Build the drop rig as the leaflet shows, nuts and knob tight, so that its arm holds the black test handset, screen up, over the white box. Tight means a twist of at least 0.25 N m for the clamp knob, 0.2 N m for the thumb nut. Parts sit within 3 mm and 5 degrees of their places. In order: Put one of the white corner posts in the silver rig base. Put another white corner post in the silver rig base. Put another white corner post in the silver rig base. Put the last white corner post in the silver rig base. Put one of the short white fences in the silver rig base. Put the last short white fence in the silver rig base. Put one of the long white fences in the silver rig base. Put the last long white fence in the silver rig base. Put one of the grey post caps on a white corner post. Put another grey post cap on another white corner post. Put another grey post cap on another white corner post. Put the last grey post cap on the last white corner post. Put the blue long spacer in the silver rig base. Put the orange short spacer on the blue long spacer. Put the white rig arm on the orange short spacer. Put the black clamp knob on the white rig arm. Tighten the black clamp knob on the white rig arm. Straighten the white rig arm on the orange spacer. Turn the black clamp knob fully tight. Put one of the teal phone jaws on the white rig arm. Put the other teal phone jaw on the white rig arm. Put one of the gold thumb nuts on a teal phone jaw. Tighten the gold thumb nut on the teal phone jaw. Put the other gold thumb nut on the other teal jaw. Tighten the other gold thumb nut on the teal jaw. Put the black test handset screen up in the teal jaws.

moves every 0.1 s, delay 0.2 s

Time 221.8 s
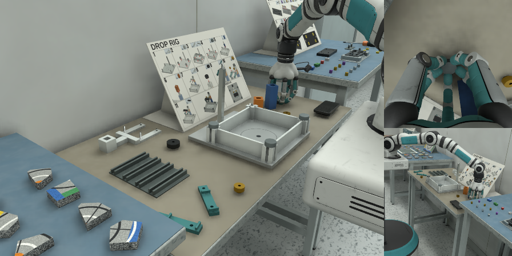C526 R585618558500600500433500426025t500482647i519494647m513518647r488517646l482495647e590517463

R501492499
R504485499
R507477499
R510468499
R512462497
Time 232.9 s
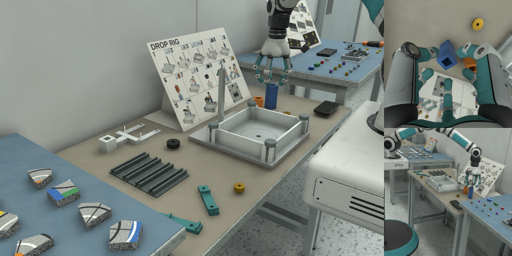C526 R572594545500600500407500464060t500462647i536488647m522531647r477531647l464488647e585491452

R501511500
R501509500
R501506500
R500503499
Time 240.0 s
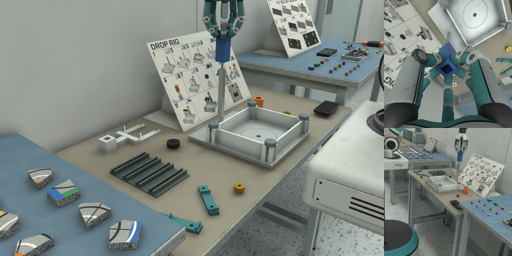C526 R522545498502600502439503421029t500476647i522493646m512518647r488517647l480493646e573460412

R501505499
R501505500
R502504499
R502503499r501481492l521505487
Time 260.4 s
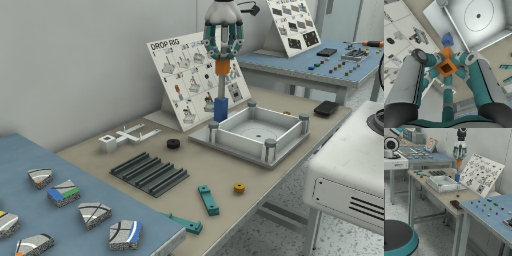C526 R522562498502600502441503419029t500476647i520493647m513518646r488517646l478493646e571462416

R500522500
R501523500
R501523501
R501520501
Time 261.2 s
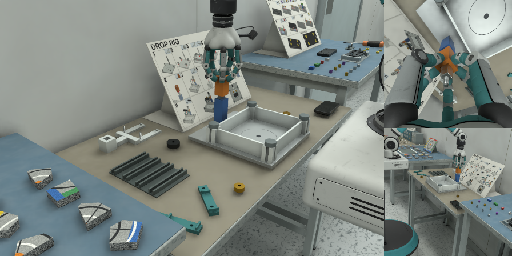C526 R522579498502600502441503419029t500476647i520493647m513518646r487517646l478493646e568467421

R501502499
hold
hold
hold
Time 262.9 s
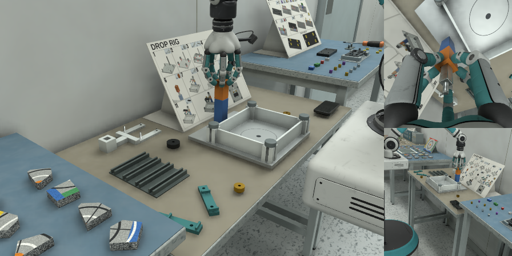C526 R522581498501600502441503419032t500474647i522493647m513519647r487519647l477492646e568467422

Rt500493500i508497500m505506500r494507500l493497500
Rt500490500i511496500m507509500r492509500l490496500
Rt500490499i512496500m508510500r492510500l488496500
Rt500491499i511497500m507509500r494509500l489497500
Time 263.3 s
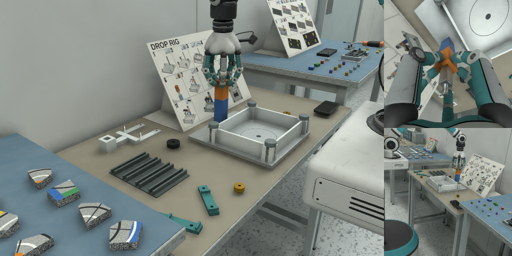C526 R522581498502600502441503419039t500471647i525492647m515522647r485521647l474491646e568467422

Rt500495500i507498500r496506500l494498500
Rm502503500
hold
hold
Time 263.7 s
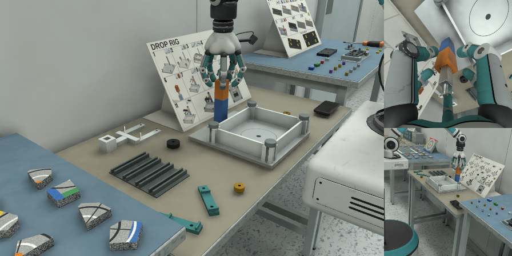C526 R522581498502600502441503419064t500459646i537488647m523532647r477532647l462487646e568467422

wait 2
R500495500
R500491500
R501485500
R501479499
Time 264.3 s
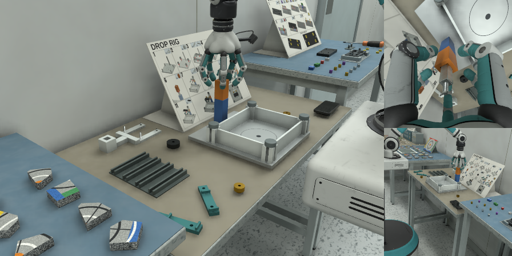C526 R522580498502600502441503419066t500459647i539488647m524533647r476533647l461487646e568467421

R501472500
R500468500
R501470500
R501478499
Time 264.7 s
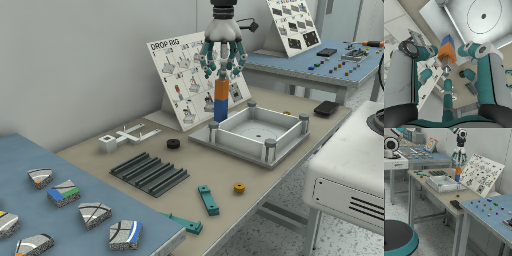C526 R522569498501600502441503419066t500459647i539488647m524533647r476533647l461487646e570464418

R501488499
hold
hold
hold
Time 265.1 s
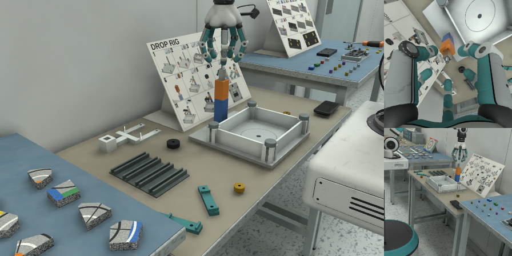C526 R522563498501600502441503419066t500459647i539488647m524533647r476533647l461487646e571463416

R497500497500502500500
R491500493500505500500
R482499488500510500500
R475498484499514501500
R470498482499516502500
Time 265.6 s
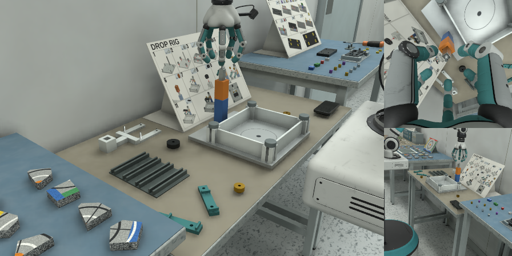C526 R520563497502600502438503421066t500459647i539488647m524533647r476533647l461487646e570463416

R468499481499517501500
R469502482499517501500
R470505483499517501500
R472509485500518501500
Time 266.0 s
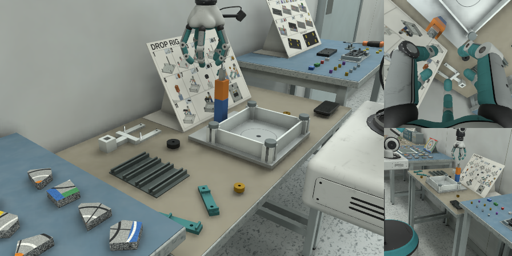C526 R507563489501600501422501438066t500459647i539488647m524533647r476533647l461487646e566464414

R474512487500518501500
R475512489500518501500
R475512489500517500500
R475511489500517500500
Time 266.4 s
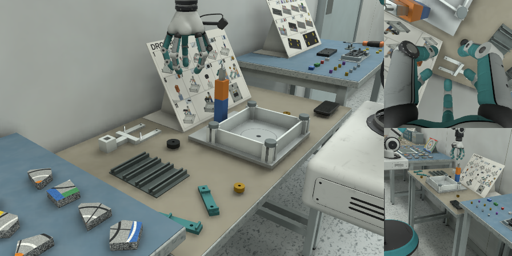C526 R495567483500600500408500461066t500459647i539488647m524533647r476533647l461487646e560466414

R475511490500518501500
R475511490500518501500
R475511490500517501500
R475512490500517501500
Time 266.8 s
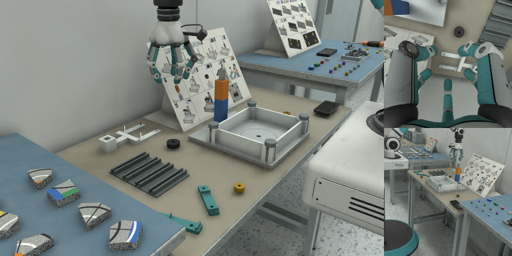C526 R483572478500600500401500487066t500459647i539488647m524533647r476533647l461487646e553470415

R475512490500518500500
R475512490500518500500
R475513489500517501500
R476513489500517501500
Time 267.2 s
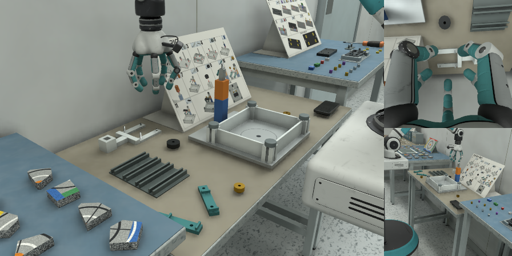C526 R470578473501600500401501517066t500459647i539488647m524533647r476533647l461487646e544477416

R475512490500518501500
R475511491500518501500
R475512490500517500500
R474516490500515500500
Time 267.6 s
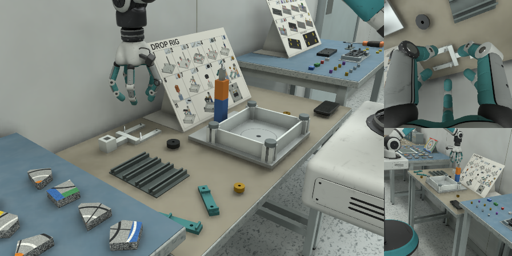C526 R460583469500600500408500539066t500459647i539488647m524533647r476533647l461487646e538482416

R473520491500511501500
R472524494500507501500
R474527496
R481526498
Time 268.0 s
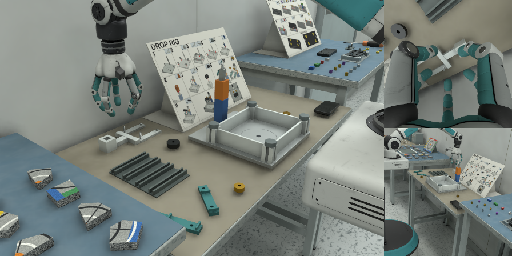C526 R448591465501600500419500559066t500459647i539488647m524533647r476533647l461487646e530492416

R490522499
R497518499
R500515499
R501510500
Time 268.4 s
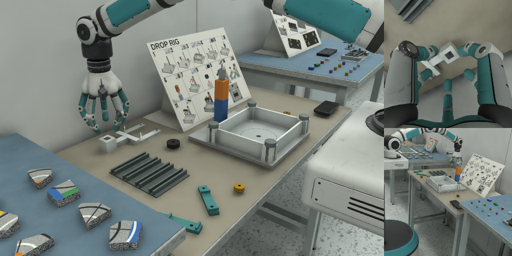C526 R439603463500600500421500561066t500459647i539488647m524533647r476533647l461487646e523506417

R502506500
hold
hold
hold
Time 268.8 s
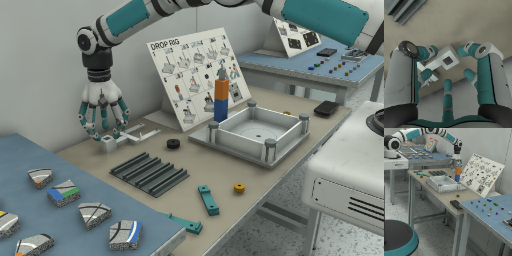C526 R439608463500600500421500561066t500459647i539488647m524533647r476533647l461487646e522507418

hold
R501502500
R500505500
R500509500
R501510500
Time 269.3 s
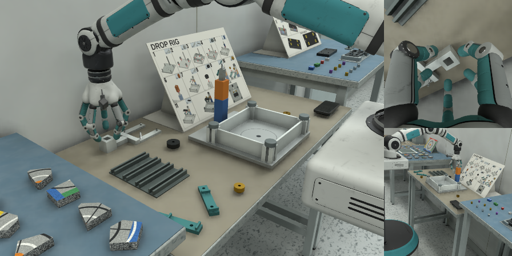C526 R439608463500600500421500561066t500459647i539488647m524533647r476533647l461487646e522508418

R502510499
R502507500500501501500
R501504500
hold
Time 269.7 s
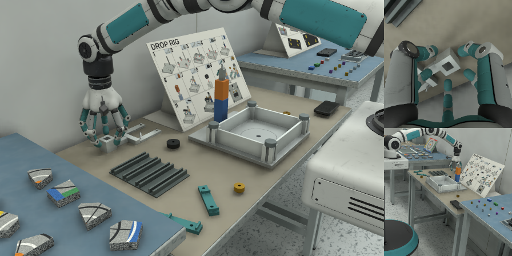C526 R439612463500600500421500561066t500459647i539488647m524533647r476533647l461487646e521510418

hold
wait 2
Rt500502500i498501500m499498500r501499500l501501500
Rt500506500i495502500m497496500r503496500l504502500
hold
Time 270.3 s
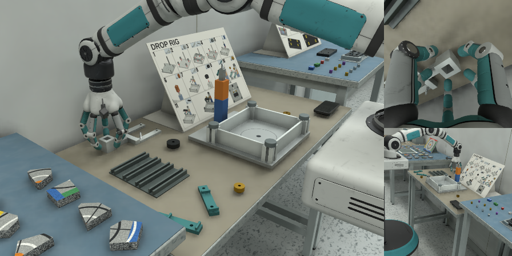C526 R439614463499600500421500561066t500459647i539488647m524533647r476533647l461487646e521510418

Rt500505500i495501500m497496500r503496500l504501500
Rt500506500i495501500m497496500r503496500l504501500
Rt500505500i495501500m497496500r503496500l504501500
Rt500505500i495502500m497496500r503496500l504501500
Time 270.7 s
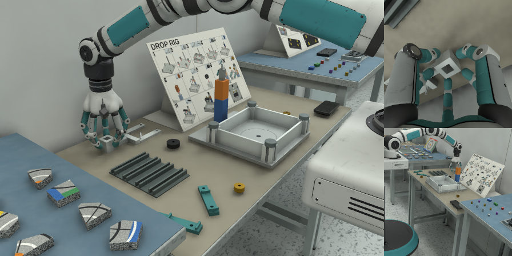C526 R439614463499600500421500561055t500465647i533489647m521529647r479529647l465489646e521510418

Rt500505500i495502500m497496500r503496500l504501500
Rt500505500i495502500m497496500r503496500l504501500
Rt500505500i495502500m497496500r503496500l504501500
Rt500506500i495502500m497496500r503496500l504502501
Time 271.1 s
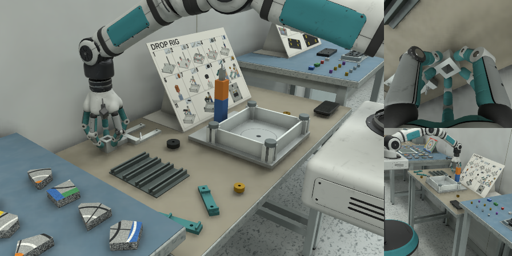C526 R439614463499600500421500561043t500472647i528491647m517524647r482524647l470490646e521510418

Rt500500499i499500500m500499500r500500499l504502501
Rt500500499r500500499l504502500
Rl506502500
Rl506502499
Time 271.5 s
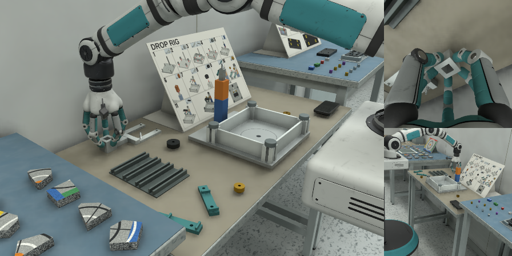C526 R439614463499600500421500561040t500473647i525492648m516523647r484523647l474492647e521510418

Rt500505498i492502497m495493497r503494498l507502497
Rt500514493i479507489m488483490r511484491l518505489
Rt500519490i473509484m484477485r515478486l524507485
Rm487479486r513480487
Rt500518491i474508485m489479487r510481489l524507485
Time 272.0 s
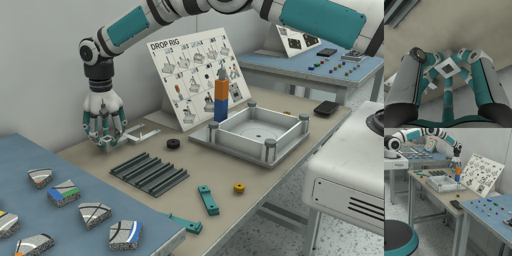C526 R439614463499600500421500561036t500474646i525492647m514522646r485522646l477493647e521510418

Rm491479488r508481489l525507485
Rt500519490i473508484m491478487r508480489l525507484
Rr508479488l526507483
Rt500520489i472508483m491476486r508478488
Rt500521489i471508482r508478487l527508483
R502497500m491475485r508477487l528508482
Rt500522488i470509481
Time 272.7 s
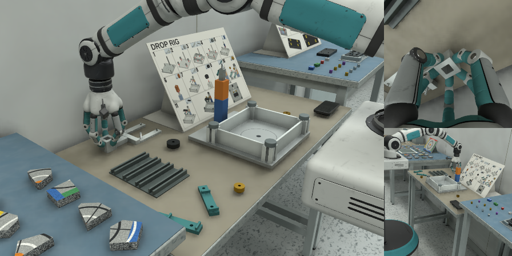C526 R439614463499600500421500561032t500475646i524493646m512520645r489521645l478493646e521510418

Rm491474485r508476486l529508481
Rt500523487i469509480m491473484r508475486l530508480
Ri468509479r508475485
Rt500524486m491472483r508474485l531509479
R501497500t500525485i467510477r508474484l532509478
R501495501i466510477m491471482r508473484l532509477
R502491501
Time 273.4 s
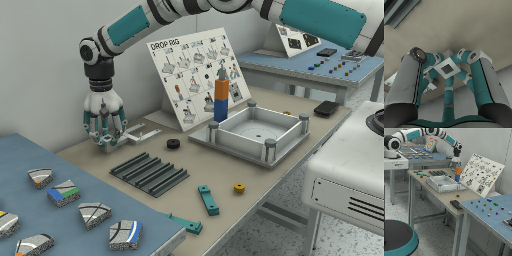C526 R439614463499600500421500561032t500475646i524492646m512520645r488520645l478493646e521510418

R502488500
R502486500
R501483500
R501484500i466510476m493471482r507473484l533510476
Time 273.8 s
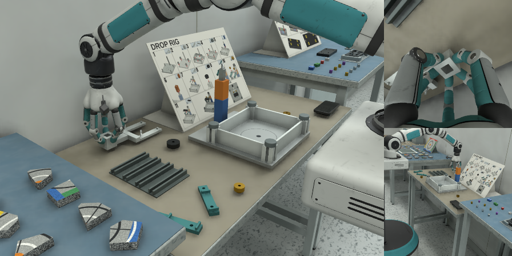C526 R439610463499600500421500561032t500475646i523492646m511520645r488520645l478493646e522507418

R501488500
R501492500501500499500
Rm494471483r506473485
hold
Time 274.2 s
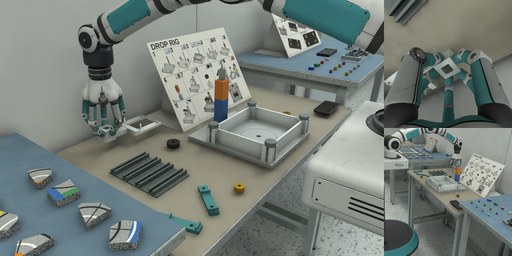C526 R439605463499600500421499561032t500475646i523492646m512520645r488520645l478493646e523505418

hold
R504494500500502500500
R506488500500504500500m495470484r505473485
R509480501500508500500
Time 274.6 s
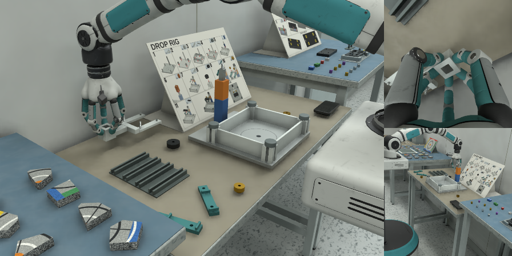C526 R439605463500600500421500561032t500475646i523492646m512520645r488520645l478493646e523505417

R513475500500512500500
R515470501500515500500m496470484r504473486
R517470501500515499500
R518473502500515499500
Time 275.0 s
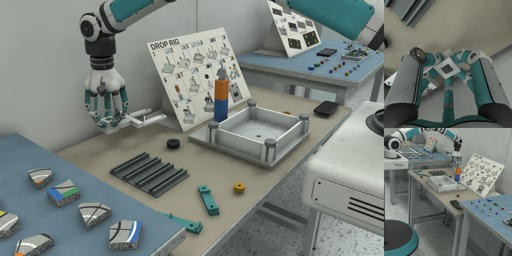C526 R442598463499600500429500570032t500474646i523492646m512520645r488520645l478493646e526499417

R519476503500516499500i465511475m497470483r503473485l533510475
R520479504500516499500
R520482504500515500500
R519481504500515500500m498470484r502473486
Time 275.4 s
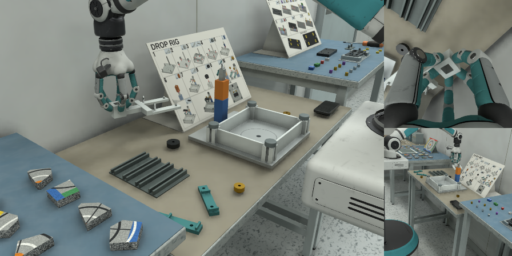C526 R450585465500600500450500587032t500474646i523492646m512520645r488520645l478493646e534487415

R519479504500515499500
R520478504500515499500
R521479505500515499500
R521479506500516500500t500526484m499470484r501473486l534510475
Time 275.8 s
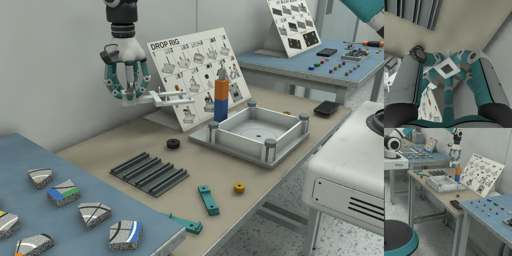C526 R457579466500600500468500595032t500474646i523492646m512519645r488520645l478493646e538481414

R520480506500516500500
R521480506500515499500
R524480508500515499500
R528482510500515499500m499470485r500472487
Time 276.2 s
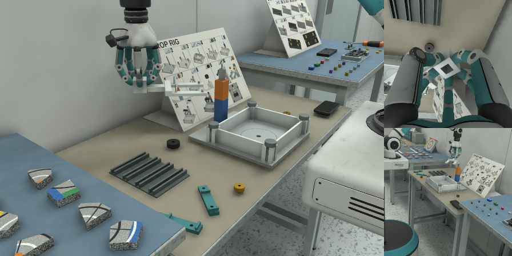C526 R465570468499600500491500600032t500474646i523492646m512519645r488520645l478493646e545474413

R531485512500515499500
R534487515499516499500
R536487517499516499500
R536487518499515499500
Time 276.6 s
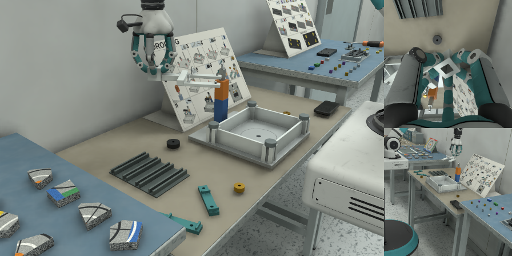C526 R477563473500600500514500599032t500474646i523492646m512519645r487519645l478493646e553469412

R535487518499515500500
R536488517499515500500
R536489517500515499500
R536491517499515498500
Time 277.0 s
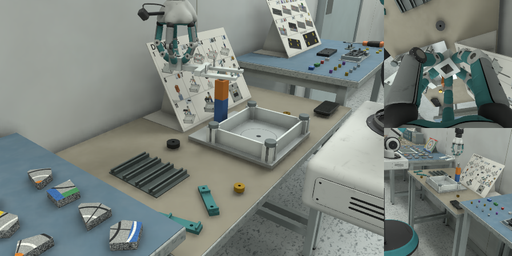C526 R492558480500600498537502593032t500474646i523492646m512519645r487519645l478493646e561465412

R535491519499514499500i465510475m500471485r499473486l535510474
R536494520500511499500
R536498521500507499500
R531501519
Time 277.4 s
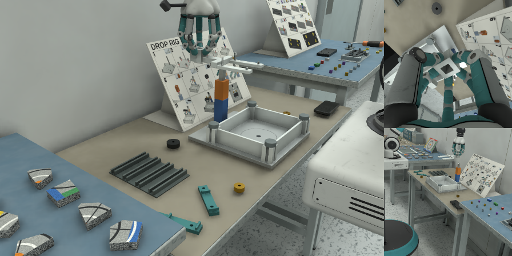C526 R507554488500600497557502582032t500474646i523492646m512519645r487519645l478493646e567462413

R524503516500501500500
R516504511
R509505506
R505504503
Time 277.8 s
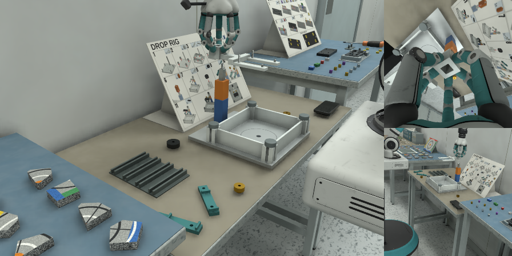C526 R520555497500600498562502578032t500474646i523492646m512519645r487519645l478492646e571462415

R503502502t500527484i465509476m500472486r499473487
hold
R501499500
R501499499499500499500
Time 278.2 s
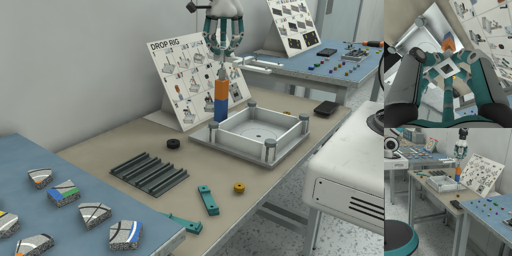C526 R522557499500600498562502578032t500474646i523492646m512519645r487519645l478492646e572463417

hold
hold
hold
hold
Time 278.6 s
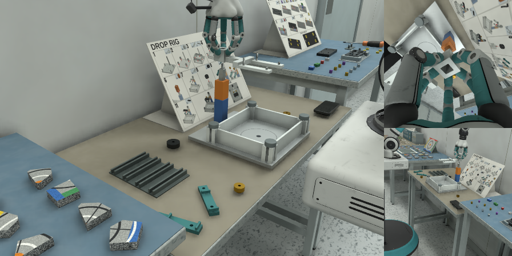C526 R522558499500600497562502578032t500474646i523492646m512519645r487519645l478493646e572463417

hold
R500499498r499474487l535509473
hold
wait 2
R501499500
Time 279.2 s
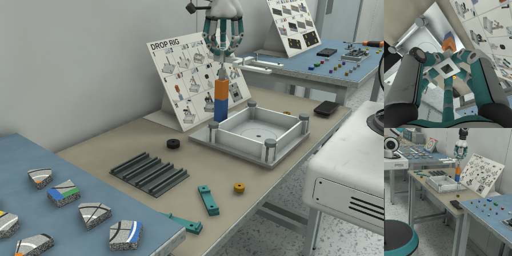C526 R522558499500600497562502578032t500474646i523492646m512519645r487519645l478492646e572463417

R502501500
R502502500
R503502500
R503503500t500527483i465508476m500473487r499474488l535509474
R502504500
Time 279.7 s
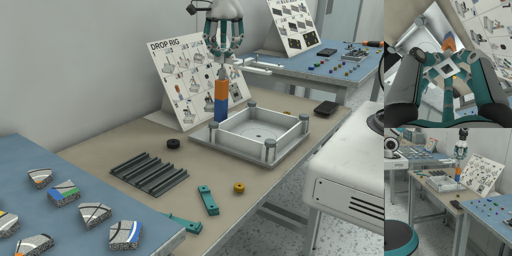C526 R523559499500600497562502578032t500474646i523492646m512519645r487519645l478492646e571463417

R501505500
R501505500
R501504500
R501503500
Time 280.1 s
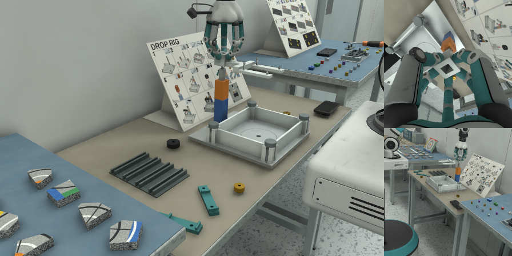C526 R523561499500600497562502578032t500474646i523492646m512519645r487519645l478492646e571464418

hold
hold
hold
R501499499
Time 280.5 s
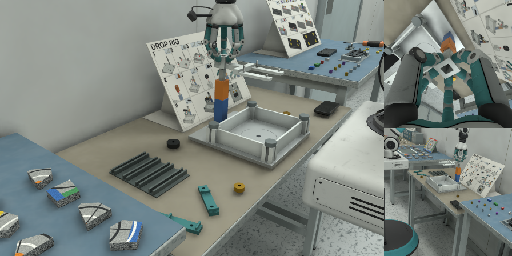C526 R523563499500600497562502578032t500474646i523492646m512519645r487519645l478492646e571464419

R501500499
R501501499
R501501499i465507476r499475488l535508473
R501501500
R501501500
R501502499
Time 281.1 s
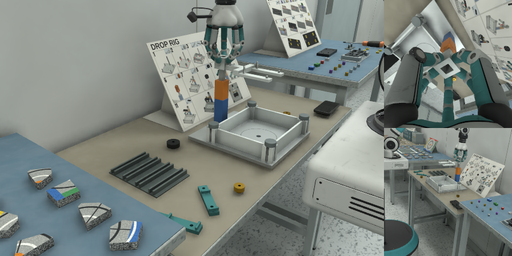C526 R523564499500600497562502578032t500474646i523492646m512519645r487519645l478492646e571464419

R501503499
R500503499i466507477m500474488l535507474
R501502499
R501501499
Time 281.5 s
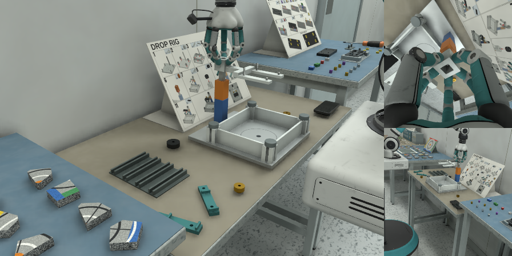C526 R523565499500600497562502578032t500474646i523492646m512519645r487519645l478492646e571465419

R501501500
hold
hold
hold
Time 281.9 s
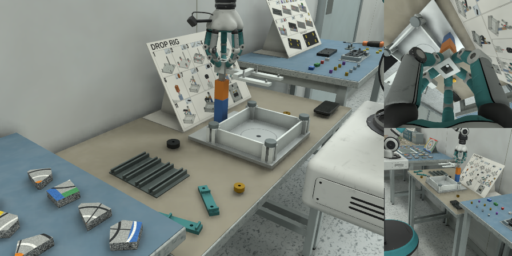C526 R523567499500600497562502578032t500474646i523492646m512519645r487519645l478492646e570465420

R501500499
R501503499
R501506499500499499500
R501508499
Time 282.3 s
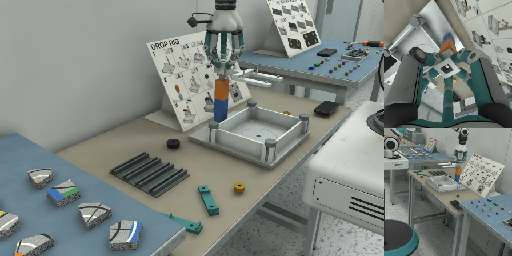C526 R523568499500600497562502578032t500474646i523492646m512519645r487519645l478492646e570465420

R500508498500500500500
R500507498i465506477m501474488r498476489
R501505499
R501503499
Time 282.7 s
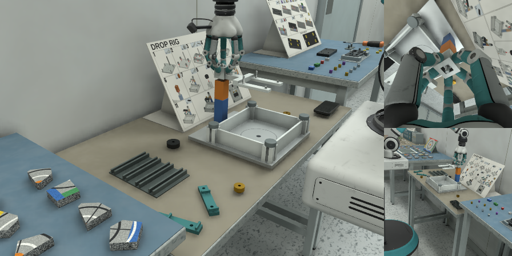C526 R523571499501600498562502579032t500474646i523492646m512519645r487519645l478492646e570466421

R501502499
R501501499
hold
hold
R501501499500500500500t500515492i481503490m499487495r501488495l520504489
